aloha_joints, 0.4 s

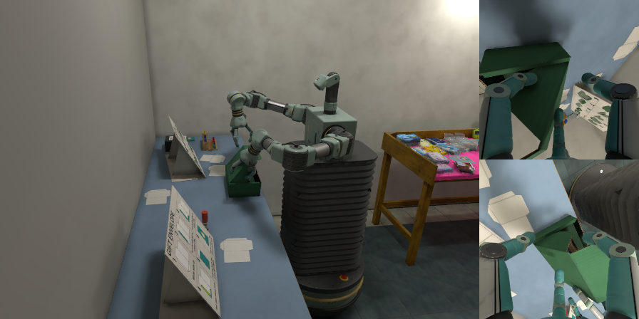R joints 101 33 -82 99 -118 129 82, 463 -146 213, -11 3 -99, -51 85 9, 84, tips 0 -50 147, 43 25 147, -43 25 147. L joints 97 43 -95 123 -127 72 95, 501 88 144, 39 -38 -84, 84 51 16, 80, tips 0 49 147, 42 -24 147, -41 -24 147. Torso joints 256. Base. Camera 710 1680 896, -12 -91 -40, -99 13 0
[1.700, 0.755, -1.656, 2.150, -2.209, 1.252, 1.650, 0.56, 0.000, 0.049, 0.147, 0.042, -0.024, 0.147, -0.041, -0.024, 0.147, 1.761, 0.583, -1.432, 1.733, -2.061, 2.248, 1.426, 0.59, 0.000, -0.050, 0.147, 0.043, 0.025, 0.147, -0.043, 0.025, 0.147, 0.256, 0.000, 0.000, 0.000]

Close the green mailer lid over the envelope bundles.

[1.749, 0.762, -1.636, 1.990, -1.951, 1.283, 1.367, 0.67, 0.000, 0.056, 0.147, 0.048, -0.028, 0.147, -0.049, -0.030, 0.147, 1.704, 0.374, -1.427, 1.643, -2.063, 2.253, 1.588, 0.59, 0.000, -0.050, 0.147, 0.044, 0.026, 0.146, -0.043, 0.025, 0.147, 0.256, 0.000, 0.000, 0.000]
